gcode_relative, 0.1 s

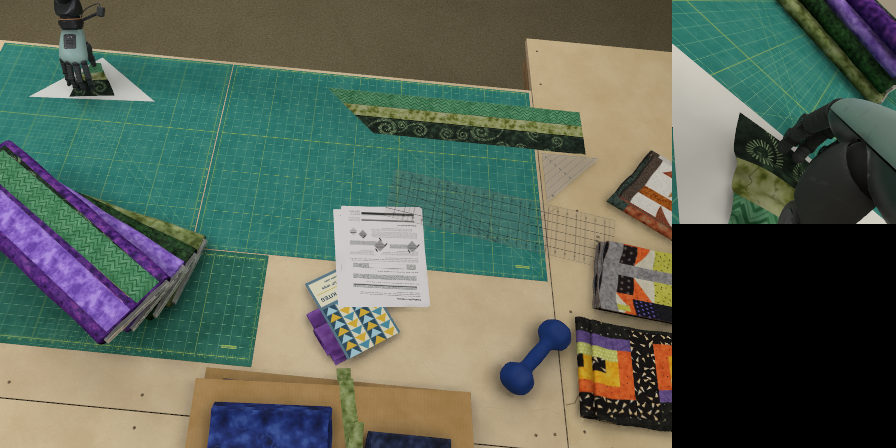R 402 -374 24, 1 0 -100, 99 16 1, 78, tips 15 0 125, 25 92 126, 5 93 125, -15 94 122, -37 90 109. Base. Camera 1489 395 1296, -47 0 -88, -9 100 4

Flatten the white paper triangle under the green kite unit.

G91 G1 X0.3 Y-0.3 Z-0.5 A0.0 B0.0 C0.3 S72.1
M100 (thumb) -0.2 7.4 0.4
M100 (index) -0.2 -3.8 0.0
M100 (middle) 0.0 -2.1 0.0
